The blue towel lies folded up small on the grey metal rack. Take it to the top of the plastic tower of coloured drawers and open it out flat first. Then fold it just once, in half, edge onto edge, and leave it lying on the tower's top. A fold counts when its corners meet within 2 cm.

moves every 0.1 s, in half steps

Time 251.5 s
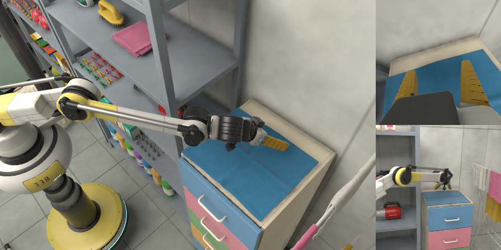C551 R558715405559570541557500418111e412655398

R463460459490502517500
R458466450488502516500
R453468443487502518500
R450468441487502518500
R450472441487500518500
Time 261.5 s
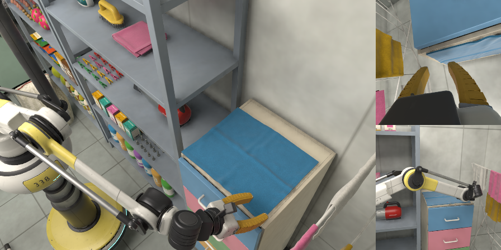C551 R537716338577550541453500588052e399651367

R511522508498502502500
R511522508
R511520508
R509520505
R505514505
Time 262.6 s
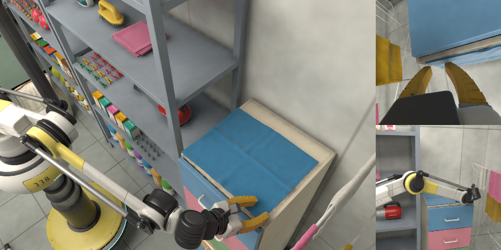C551 R540723340577551540454500589037e401656368

R500512500
R500510500
R500512500
R500512500
R500500500
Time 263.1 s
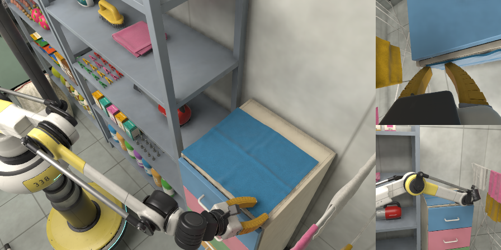C551 R540724340577550540454500589037e401658368

hold
hold
hold
hold
hold
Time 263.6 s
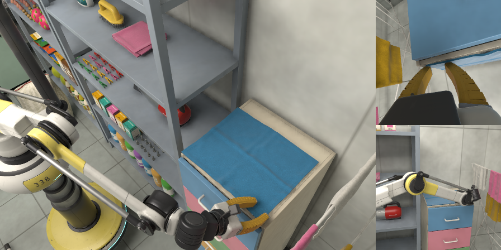C551 R540724340577550540454500589037e401657368

hold
R502502500
hold
hold
R502504500500500500490
R502504500500500500490
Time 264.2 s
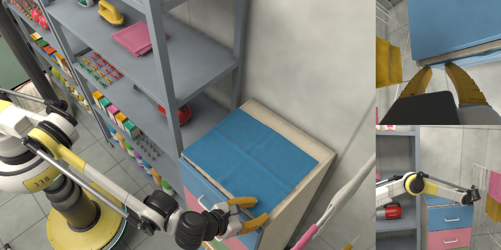C551 R540724340577550540454500589037e401658368

R502504500500500500490
hold
hold
hold
R500504500500500500496
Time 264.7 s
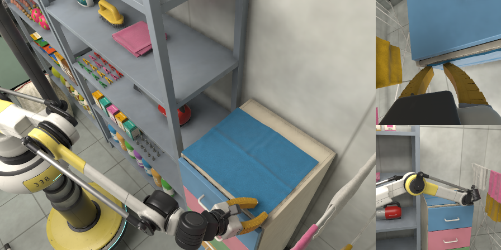C551 R540724340577550540454500589028e401658368

hold
hold
hold
hold
hold
R502504498500500500493
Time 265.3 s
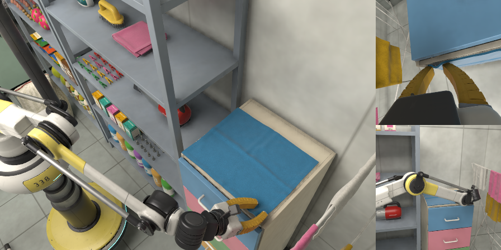C551 R540724340577550540454500589025e401658368

hold
R500502498500500500494
R500504500
R500504500498500500495
hold
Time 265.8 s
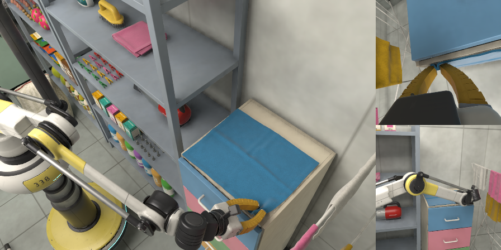C551 R540725340577550540454500589009e401658368

R502504498500500500500
hold
hold
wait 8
R500506500
hold
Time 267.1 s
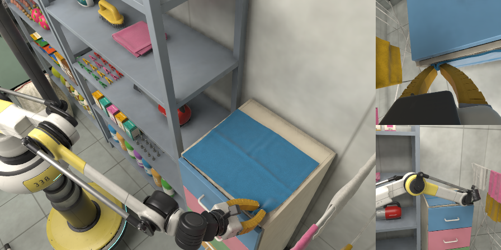C551 R540725340577550540454500589009e401658368

R502504498
R502504498
hold
hold
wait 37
R502498500496498499500
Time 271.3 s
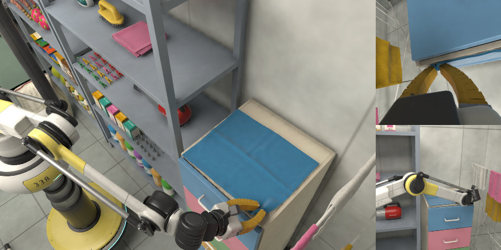C551 R540725340577550540453500588009e401658368

R504494503494496497500
R503486505491492495500
R503478506487490494500
R505468509483488494495
R507462511481486491500
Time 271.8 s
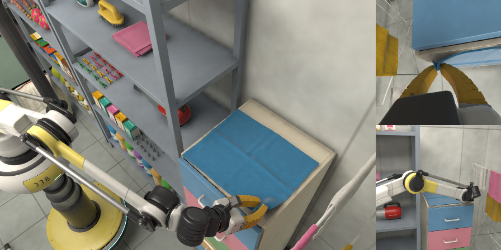C551 R541719341575551541446513583009e401656369

R504458513477482489500
R504454517474480486500
R501450520474478486500
R499454522474478486500
R497454522474478484500
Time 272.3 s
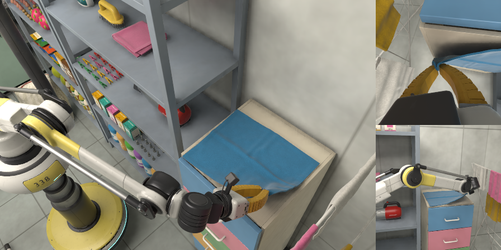C551 R542707346574553542435538565003e400649371

R495456522474480484500
R491458525474480486500
R488460529474478486500
R486460530474478486500
R486464530476478487500
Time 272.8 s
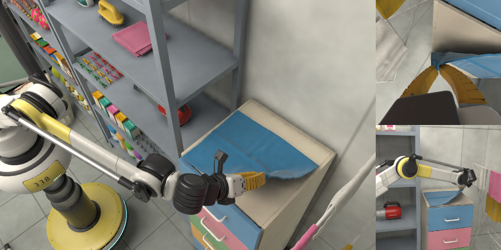C551 R539696353572554543431560540003e397638375

R484466532476478487500
R482470532474478486500
R480472532474478484500
R477472533476478485500
R478476531476478487500
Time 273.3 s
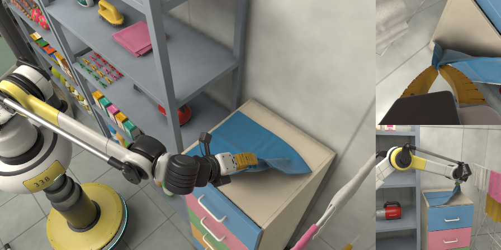C551 R534688362571555545435575510003e392627380

R477480533476476487500
R475484533476476487500
R473486533476478487500
R474488529478480487500
R474490527479482489500
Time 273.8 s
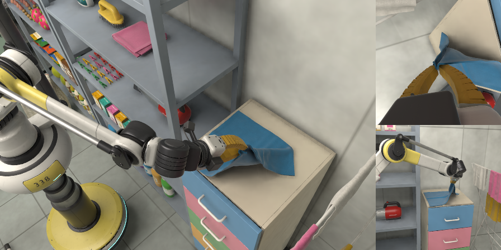C551 R527684370569556546446582480003e387618385

R479494521485484492500
R483496518487486492500
R488498513491490495500
R491500509492494497500
R495500505496496499500
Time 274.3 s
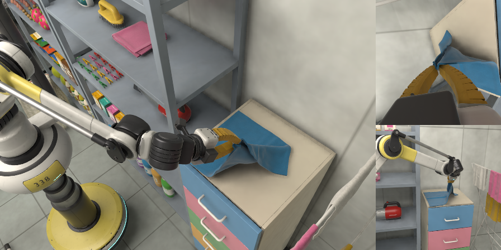C551 R523683374567557546453582467003e384614387

hold
hold
hold
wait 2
R495500503496496497500
R491500509493494495500
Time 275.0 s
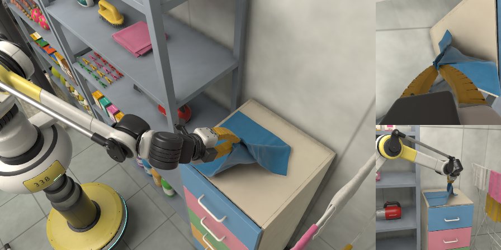C551 R523683375567558547454582465003e384613388

R486502516489490492500
R481502520485486490500
R475506523480480487500
R468508528476478485500
R468510528478478485500
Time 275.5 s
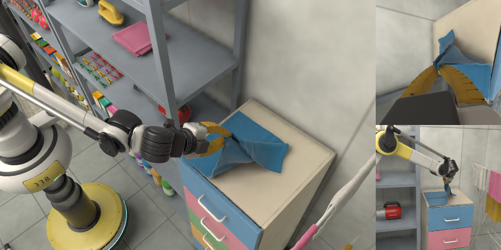C551 R516684381566558547470578446003e380609391

R468514528476476485500
R468518524476474487500
R469518522476476487500
R467522522476476485500
R467526522478476485500
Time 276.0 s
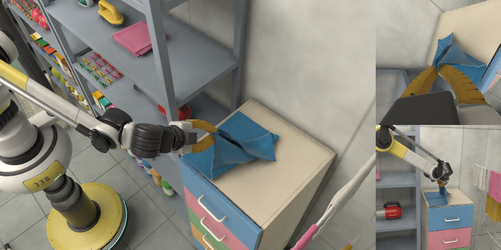C551 R508690387564559548495566425003e376605393

R467530520478476487500
R467532518476474487500
R468534516476474485500
R470534512478476485500
R475532509480478487500
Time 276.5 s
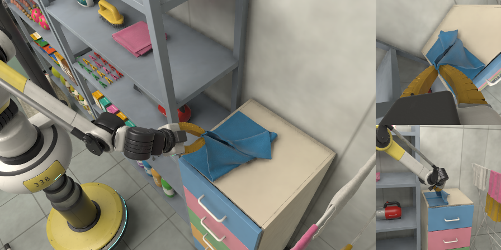C551 R499698392562561550521548415003e374604394

R479526505483482490500
R483520504489486492500
R490516503493490495500
R496510501
hold
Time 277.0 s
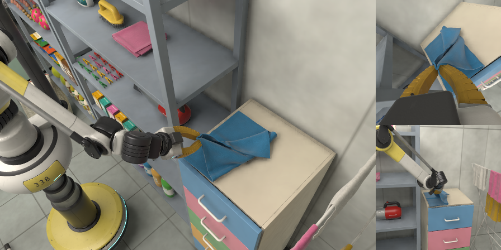C551 R496703393561561551532540414003e375605394

R500500500498500502500
hold
R500498500500500500500
hold
R498500500
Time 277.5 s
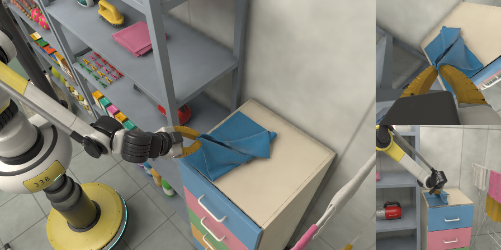C551 R496702392561562550531539414003e375604394

hold
hold
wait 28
R498504500499498496500
R496510497499494492500
R494518497498490486500
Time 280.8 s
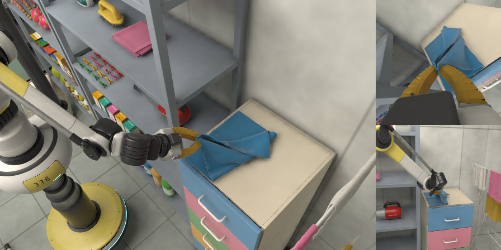C551 R496704392562559552535537414003e375605393

R492524497496486481500
R492522497496484481500
R492522497496484481500
R492522497496486481500
R490522497496486481500
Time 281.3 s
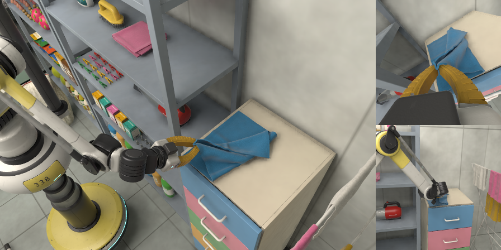C551 R494710392564550558552526419003e380610388

R492518497498488486500
R494512497497490490500
hold
R500502500
hold
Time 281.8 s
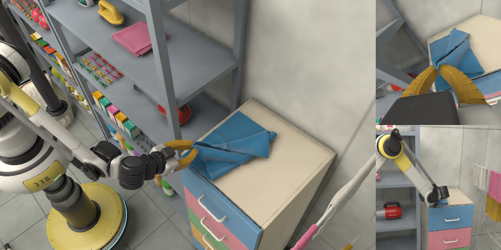C551 R493712391564547561559522422003e382613386

hold
hold
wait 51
R502494498502502500500
R505488497504502503500
R507480493503504505500
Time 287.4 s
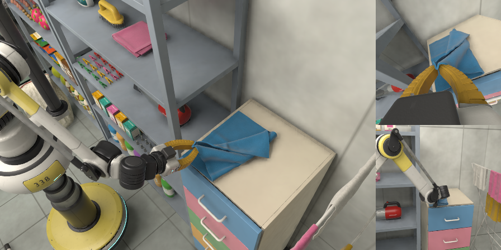C551 R493711391564546561558523422003e382613386

R512474489505504505500
R516468486507506505500
R519466482509508507500
R517466480509508509500
R517466480509508509500
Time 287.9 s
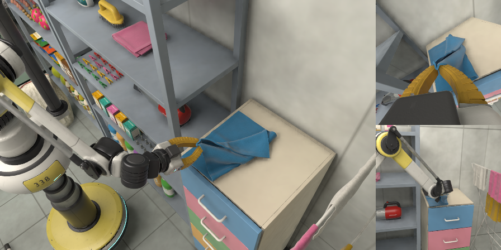C551 R497703387564547560552532420003e379610386

R521468477511510510500
R524470475513512510500
R526470473515512512500
R528472473515512512500
R528480472515512512500
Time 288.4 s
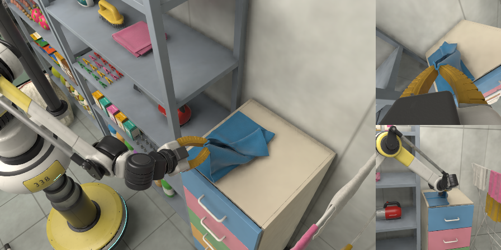C551 R503695380565547560539546420003e379611385

R528490470515512512500
R526496471513512510500
R521500477511510508500
R517500482509506507500
R512500485505504505500
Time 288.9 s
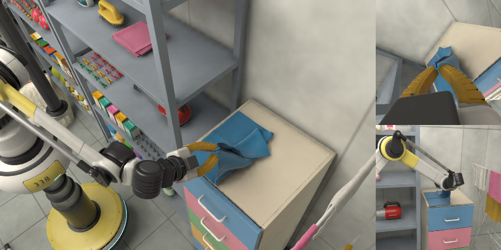C551 R509693374566547559528557423003e382615382

hold
R500500498500502500500
hold
hold
hold
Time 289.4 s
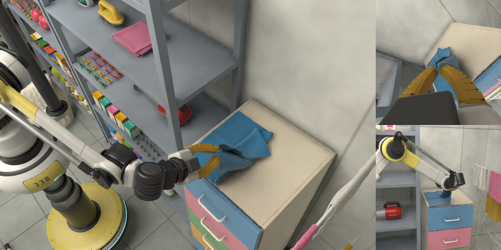C551 R510694372566547559526559423003e383615382

hold
hold
hold
hold
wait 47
R500502500
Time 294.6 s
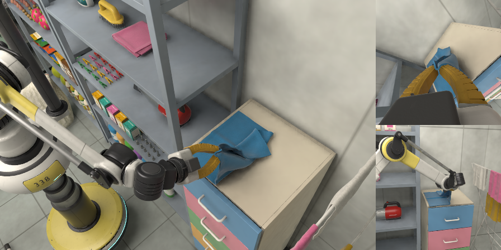C551 R510693372566547559526559423003e383615382

R500506498
R502510498500498498500
R503512496498498498500
R501514496498498498500
R500514498
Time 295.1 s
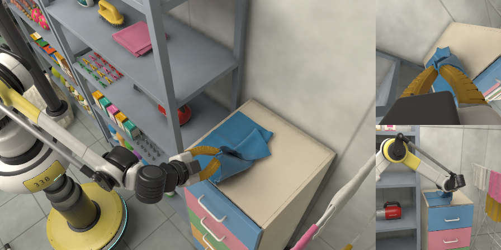C551 R511696372566547559528558423003e384617381

R500512498498498500500
R500508498
R500504498
hold
hold
hold
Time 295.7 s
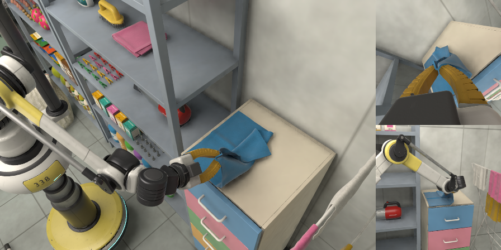C551 R511698371565547559529557423003e385618380

hold
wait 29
R495502503498498498500
R491502507497496495500
R484504512495496491500
R482506516495494491500
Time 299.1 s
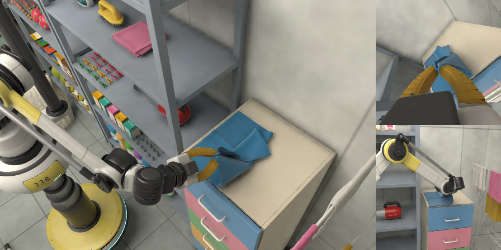C551 R508699373566546560533554422003e384617381

R479508519493492489500
R477510519490490486500
R475512521490490486500
R475514521490488486500
R475518519490488486500
